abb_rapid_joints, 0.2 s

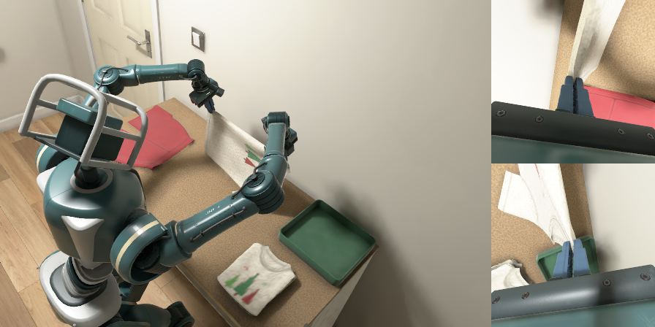R joints 124 26 -120 73 -70 71 -49, 612 -177 260, 35 1 -94, 94 -2 35, 5. L joints 114 33 -103 73 -84 80 -51, 616 209 258, 36 -1 -93, -93 1 -36, 3. Torso joints 332. Base. Camera -199 -705 1097, 56 48 -67, 71 -70 9
T_ROB_R: MoveAbsJ [124.3,26.1,-120.5,73.2,-69.8,70.9,-48.8], vmax, fine, tool0;
T_ROB_R: g_MoveTo 4.7;
T_ROB_L: MoveAbsJ [114.0,33.3,-102.9,73.4,-84.0,79.8,-51.4], vmax, fine, tool0;
T_ROB_L: g_MoveTo 3.4;
Set_torso [331.8];
Set_base [0.0,0.0,0.0];

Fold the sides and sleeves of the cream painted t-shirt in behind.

T_ROB_R: MoveAbsJ [125.9,25.1,-119.4,70.4,-70.6,71.3,-50.2], vmax, fine, tool0;
T_ROB_R: g_MoveTo 6.5;
T_ROB_L: MoveAbsJ [116.9,32.0,-103.3,70.9,-83.6,79.5,-52.5], vmax, fine, tool0;
T_ROB_L: g_MoveTo 0.0;
